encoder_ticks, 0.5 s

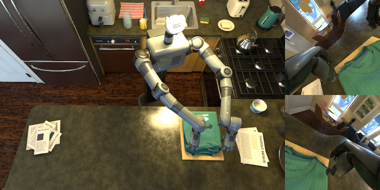R joints 95 16 -110 44 -101 61 -91, 705 -10 155, 2 -1 -100, 86 -52 3, 37, tips 17 20 124, 26 73 124, 6 74 124, -13 40 66. L joints 67 40 -69 56 76 -42 7, 776 192 159, 0 0 -100, -92 40 0, 37, tips 17 -20 124, 26 -73 125, 6 -74 125, -15 -73 121. Torso joints 840. Base. Camera 840 -433 1459, -44 13 -89, 31 95 -1
3126,2227,795,2552,902,2742,1018,37,17,20,124,26,73,124,6,74,124,-13,40,66,2811,2498,1266,2687,2915,1567,2132,37,17,-20,124,26,-73,125,6,-74,125,-15,-73,121,840,0,0,2048

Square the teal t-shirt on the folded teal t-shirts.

3139,2238,792,2586,901,2751,1035,30,17,25,124,25,68,124,6,68,124,-13,41,66,2808,2512,1268,2707,2910,1565,2143,37,17,-20,124,26,-73,125,6,-74,125,-15,-73,121,840,0,0,2048
